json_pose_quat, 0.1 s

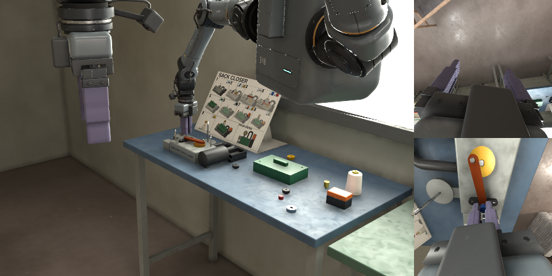R 86 -807 915, 0 0 -100, 81 58 0, 14. L 541 374 1353, 0 0 -100, 0 -100 0, 94. Base. Camera 587 1011 1550, -29 -90 -33, -95 31 1
{"right": {"position": [0.086, -0.807, 0.915], "rotation": [0.000, 0.457, 0.890, 0.001], "gripper": 0.014}, "left": {"position": [0.541, 0.374, 1.353], "rotation": [0.000, 1.000, 0.000, 0.000], "gripper": 0.094}, "base": [0.000, 0.000, 0.000]}

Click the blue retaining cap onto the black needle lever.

{"right": {"position": [0.087, -0.807, 0.911], "gripper": 0.000}, "left": {"position": [0.540, 0.374, 1.353]}}
